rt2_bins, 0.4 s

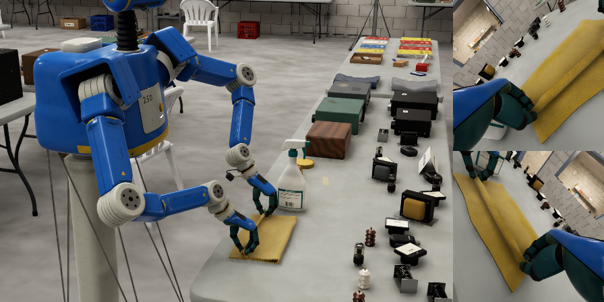R 443 -54 766, -1 -1 -100, 92 40 -1, 1, tips 17 43 122, 22 59 125, 5 57 124. L 435 227 766, -1 0 -100, -100 4 1, 0, tips 17 -42 122, 21 -58 125, 4 -56 124. Base. Camera 909 -1641 1670, -29 90 -33, 95 31 0

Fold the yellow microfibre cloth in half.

0 128 128 128 128 128 128 228 127 111 133 128 140 131 128 135 129 128 128 127 128 128 128 229 126 145 133 128 116 132 128 120 130 128 128 128
